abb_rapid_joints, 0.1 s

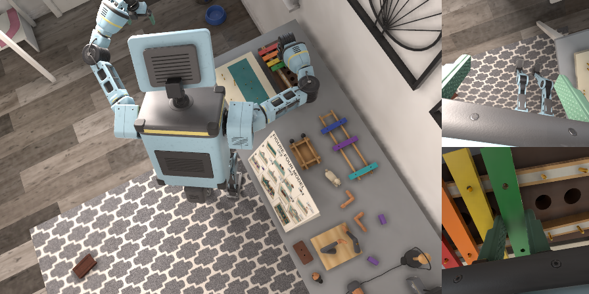R joints 97 60 -89 85 -96 80 85, 517 -422 91, 0 0 -100, -86 -51 0, 25. L joints 126 39 -78 75 97 -115 39, 544 286 408, 0 0 -100, 0 -100 0, 110. Torso joints 461. Base. Camera -532 -401 1926, 29 15 -95, 9 -99 -12
T_ROB_R: MoveAbsJ [96.9,59.9,-88.6,85.0,-95.6,80.0,84.5], vmax, fine, tool0;
T_ROB_R: g_MoveTo 25.3;
T_ROB_L: MoveAbsJ [126.3,38.8,-78.0,74.8,97.3,-114.6,39.0], vmax, fine, tool0;
T_ROB_L: g_MoveTo 110.0;
Set_torso [460.5];
Set_base [0.0,0.0,0.0];

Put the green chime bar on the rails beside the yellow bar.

T_ROB_R: MoveAbsJ [96.0,59.7,-88.7,84.6,-96.0,79.0,84.4], vmax, fine, tool0;
T_ROB_R: g_MoveTo 17.0;
